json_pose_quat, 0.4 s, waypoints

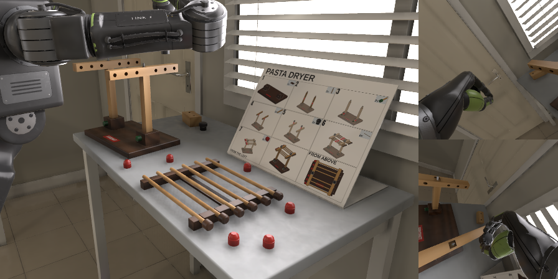R 456 -106 330, 1 -1 -100, 83 56 0, 25, tips 16 27 124, 24 66 125, 6 68 125, -10 42 56, -22 41 51. L 471 350 337, 40 -14 -91, -85 31 -42, 0, tips 14 -45 124, 17 -53 125, 6 -45 63, -10 -43 56, -22 -42 51. Base. Camera -296 -926 401, 72 61 -33, 65 -76 0
{"right": {"position": [0.456, -0.106, 0.330], "rotation": [0.005, 0.471, 0.882, -0.002], "gripper": 0.025, "thumb": [0.016, 0.027, 0.124], "index": [0.024, 0.066, 0.125], "middle": [0.006, 0.068, 0.125], "ring": [-0.010, 0.042, 0.056], "little": [-0.022, 0.041, 0.051]}, "left": {"position": [0.471, 0.350, 0.337], "rotation": [0.125, -0.558, 0.801, -0.176], "gripper": 0.000, "thumb": [0.014, -0.045, 0.124], "index": [0.017, -0.053, 0.125], "middle": [0.006, -0.045, 0.063], "ring": [-0.010, -0.043, 0.056], "little": [-0.022, -0.042, 0.051]}, "base": [0.000, 0.000, 0.000]}

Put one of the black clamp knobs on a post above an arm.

{"right": {"position": [0.398, -0.077, 0.326], "rotation": [0.001, 0.315, 0.949, -0.003], "gripper": 0.011, "thumb": [0.017, 0.047, 0.118], "index": [0.022, 0.056, 0.122], "middle": [0.006, 0.057, 0.121], "ring": [-0.011, 0.042, 0.056], "little": [-0.021, 0.041, 0.052]}, "left": {"rotation": [0.126, -0.559, 0.801, -0.174], "thumb": [0.017, -0.066, 0.114], "index": [0.021, -0.031, 0.115], "middle": [0.006, -0.044, 0.063], "little": [-0.021, -0.041, 0.051]}, "base": [0.000, 0.000, -0.001]}
